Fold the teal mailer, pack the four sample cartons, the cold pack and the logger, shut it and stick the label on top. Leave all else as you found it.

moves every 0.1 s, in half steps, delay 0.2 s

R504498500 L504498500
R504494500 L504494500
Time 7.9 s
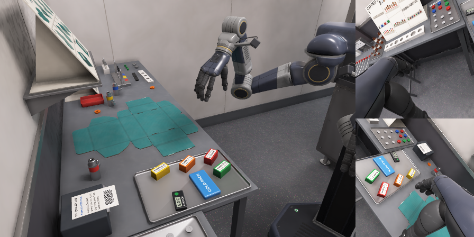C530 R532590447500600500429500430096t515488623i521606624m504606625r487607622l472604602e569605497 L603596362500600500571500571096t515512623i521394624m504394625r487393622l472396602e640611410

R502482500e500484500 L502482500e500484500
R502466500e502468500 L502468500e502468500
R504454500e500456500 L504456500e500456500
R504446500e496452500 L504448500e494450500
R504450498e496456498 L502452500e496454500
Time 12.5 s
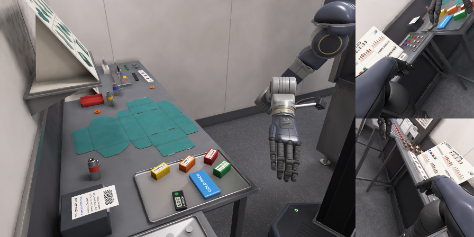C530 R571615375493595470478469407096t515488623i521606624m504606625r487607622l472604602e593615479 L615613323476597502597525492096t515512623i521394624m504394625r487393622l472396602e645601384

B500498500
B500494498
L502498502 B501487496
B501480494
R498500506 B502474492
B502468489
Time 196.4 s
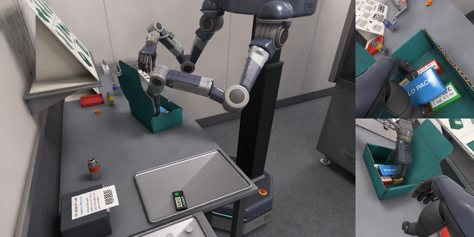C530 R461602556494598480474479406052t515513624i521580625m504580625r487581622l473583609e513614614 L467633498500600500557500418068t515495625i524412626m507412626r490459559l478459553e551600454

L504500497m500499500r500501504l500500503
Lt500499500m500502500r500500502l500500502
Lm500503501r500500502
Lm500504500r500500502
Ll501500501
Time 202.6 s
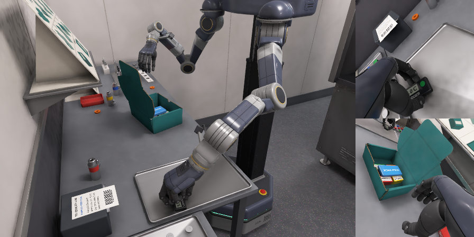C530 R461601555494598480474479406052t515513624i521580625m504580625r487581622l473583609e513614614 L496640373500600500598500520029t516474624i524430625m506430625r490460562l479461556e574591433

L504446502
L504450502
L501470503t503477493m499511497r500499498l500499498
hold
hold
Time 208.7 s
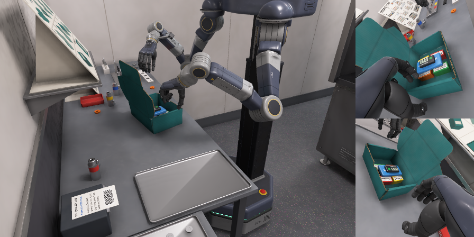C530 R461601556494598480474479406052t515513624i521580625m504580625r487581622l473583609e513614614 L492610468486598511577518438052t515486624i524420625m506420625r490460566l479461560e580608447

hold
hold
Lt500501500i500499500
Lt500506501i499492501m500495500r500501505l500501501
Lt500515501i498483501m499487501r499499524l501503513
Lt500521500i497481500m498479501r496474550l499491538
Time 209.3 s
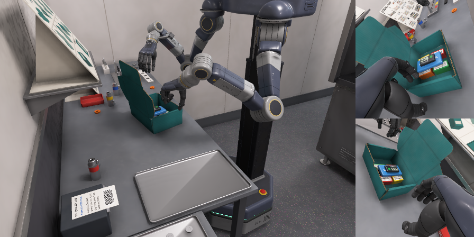C530 R461601556494598480474479406052t515513624i521580625m504580625r487581622l473583609e513614614 L492610468486598511577518438052t515487624i524419625m506420625r490460566l479461560e580608447

Lt500520498i498483498m498479500r496442550l494459547
Lr498441531l491437530
Lr500456506l494448508
Ll498473495
Li500499500r501491498l501491496
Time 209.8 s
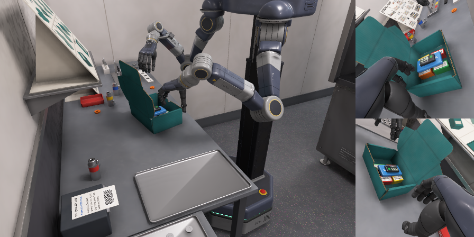C530 R461601556494598480474479406052t515513624i521580625m504580625r487581622l473583609e513614614 L492610468486598511577518438096t515512623i521395625m504395626r487406624l472415609e580608447

Ll500494497 B498497503
Lr500498500 B491487511
B483473521
R505498512498500499500 Ll500498499 B477463529
B474458533
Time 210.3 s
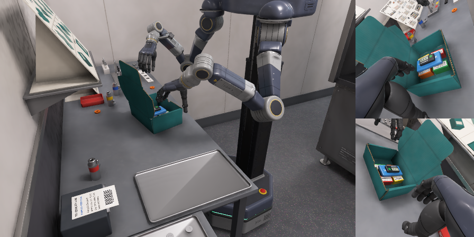C530 R462602556495598481476480405052t515513624i521580625m504580625r487581622l473583609e511614618 L495611469486598511578518440096t515512623i521396625m504394626r488393621l472397603e584608454

B474460532
B479467526
R499500490 B487480517
hold
hold
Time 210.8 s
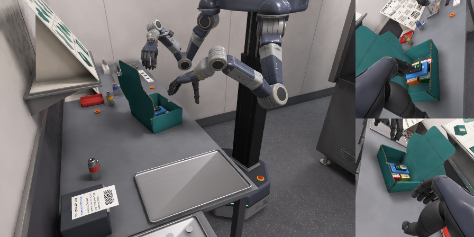C530 R464601569497598479487478403052t515513624i521580625m504580625r487581622l473583609e506614632 L506609487485598508584517449096t515512623i521396625m504394626r487393622l472396602e596608477

hold
L503498502
hold
hold
hold
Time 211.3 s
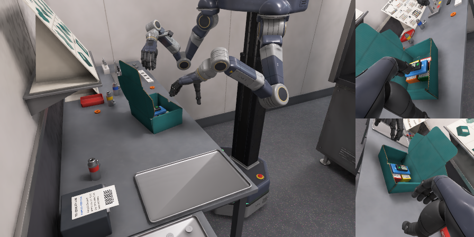C530 R464601567497598480487479403052t515513624i521580625m504580625r487581622l473583609e506614632 L506610484485598509585518450096t515512623i521396625m504394626r487393622l472396602e596608476

R501500498
hold
hold
R487474469493514495500t500502500i500499500m500499500r500499500l500498500 L489500498498514499500t500493502i500505501m500504500r500505500l500503502
R472450435488528492500t500507499i500497500m500498499r500497500l500496500 L477502494497528498500t500490502i500509501m500509500r500509500l500507504
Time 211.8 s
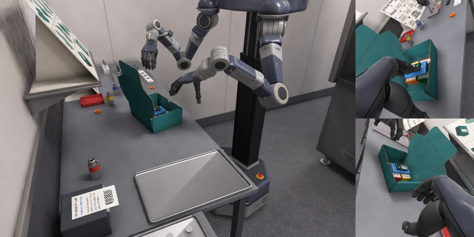C530 R463602567498598479487479403052t515513624i521580625m504580625r487581622l473583609e506614632 L506610485485598509585518450096t515512623i521396625m504394626r487393622l472396602e596608476

R467444421487532491500t500504500i500498500m500499500l500497500 L471504490497532498500t500491501i500511500m500511499r500512500l501509505
R467444421487534491500t500512498i500494499m500496499r500496500l500497500 L471502490497532498500t500491500m500511500r500512500l501509504
R469442425487534491500t500501500i500499500m500500501l500498500 L473500494497532498500t500490500i500508499m500512500r500512500l501510504
R471442426486534493500t500509499i500495500m500497500r500496500l500496500 L475500495497532498500t500489500i500511500m500512500r500512500l500508502
R469442425484534491500t500498501i500498501m500498501l500498500 L473502494497532498500t500489500i500512500m500512500r500512500l500508501
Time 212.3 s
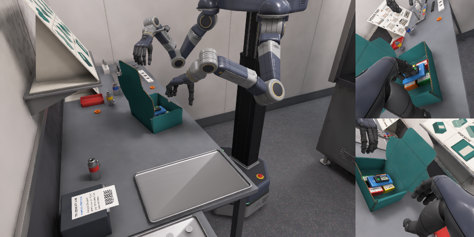C530 R455589549499595470461472412040t515522624i521575625m504578625r487577622l473579609e492606624 L499611483490599510569514429078t515500625i521408625m504407625r487407622l473406607e585599469

R468444422484532491500t500503500i500498500m500498500r500496500l500496500 L473508494497530498500t500490500i500512500m500512500r500512500l500508500
R468444422487532491500t501512498i500493499m500495499 L479526495498524499500t500490500i500511500m500512500r500511500l500511500
R470444424487534491500t500499501i500499500m500497500r500497500l500497500e461452447 L488540497498516499500t500490500i500505500m500505500r500505500l500510500
R477450421487530494500t500504500i500496500m500497500l500498500 L498528499t500496500r500504500l500505500
R483460418489524495500t499494501i500500501m500498500 L502508501500502500500t500493499i500505499m500503499l500503500
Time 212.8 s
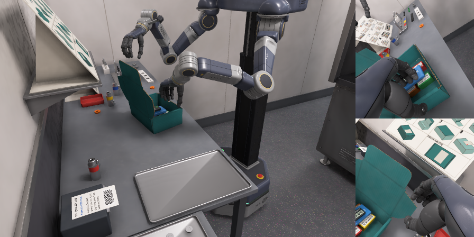C530 R446573527497591459433467433028t516529623i521570625m504574625r487572622l473574609e480595610 L492615481495599510547511413044t515484625i521426625m504426625r487425622l473421609e574592468

R495476409492516497500m500497500 Lt500498500i500502500m500503500
R503492400m500498500 Lt500493499i500504500m500502500
R510502398 Lt501484496i500508498m500504499
R511506406 Lt500501500i500499500m499500500
R508504442499502502500 Lt500505501
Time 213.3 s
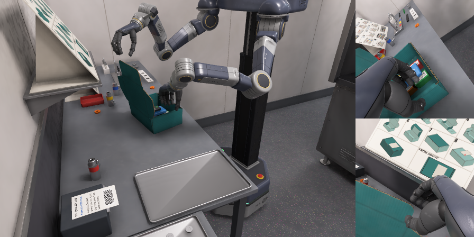C530 R443566501494588454423466446031t515524624i521569626m504570625r487571622l473573609e477585592 L492618481495599510546511412032t515476624i521430625m504429625r487428622l473426609e574592468

R504502483 Lm500498501
hold
Lt500501500
hold
L502500501
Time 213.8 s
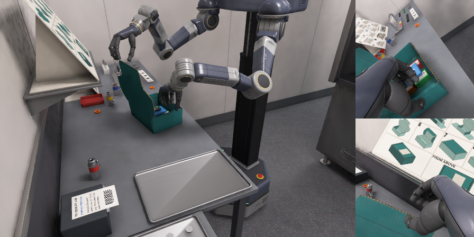C530 R444567491492588454422466447031t515524624i521569626m504570625r487571622l473573609e478583587 L492618481495599510546511412034t515478624i521428625m504429625r487428622l473426609e574592468

hold
L501500503
R503498502
hold
hold
